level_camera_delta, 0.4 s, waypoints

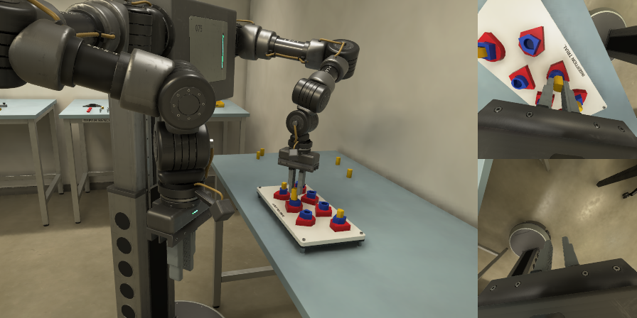R -78 351 493, 0 100 0, -44 0 -90, 20. L 189 407 977, 0 100 0, -83 0 56, 16. Base. Camera 1357, 1 31 95, 100 -4 0

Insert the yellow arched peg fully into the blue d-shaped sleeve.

R500500500 L500510500500500500497 B500500500
